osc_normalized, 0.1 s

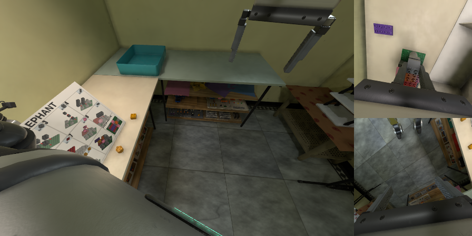R 444 -23 1219, 0 0 -100, 0 100 0, 110. L 66 716 893, 0 0 -100, 36 -93 0, 30. Base. Head 25 50. Camera 110 33 1344, 58 27 -77, 42 -91 0

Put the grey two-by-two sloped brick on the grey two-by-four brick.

[0.000, 0.000, 0.000, 0.000, 0.000, 0.000, -1.00, 0.000, 0.000, -0.006, 0.000, 0.000, 0.000, 0.63, 0.000, 0.000, 0.000, 0.000, 0.000]
